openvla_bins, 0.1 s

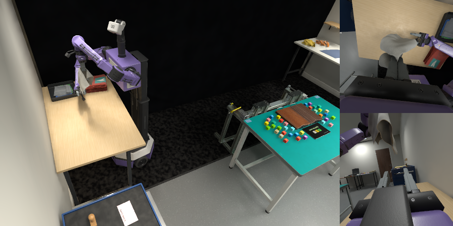R -741 -163 1898, 44 29 -85, -89 23 -39, 40. L -637 -325 1669, -8 75 65, -45 -61 65, 6. Base. Camera 2219, 8 -75 -65

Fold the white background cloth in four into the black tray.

128 128 128 128 128 128 108 128 128 128 128 128 128 0 128 128 128
